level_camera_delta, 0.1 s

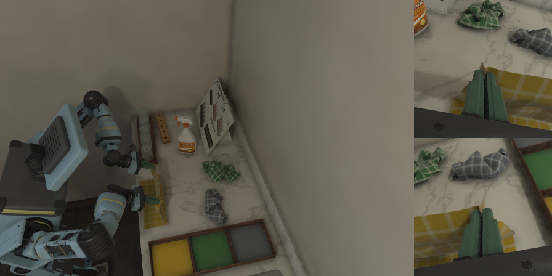R -226 1236 804, 83 52 19, 22 0 -97, 2. L -273 1235 1012, 83 52 19, 22 0 -97, 2. Base. Camera 1396, 1 71 70, 100 -1 0

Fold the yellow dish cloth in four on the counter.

R516472505499500503499 L515471504500500503498 B500500500
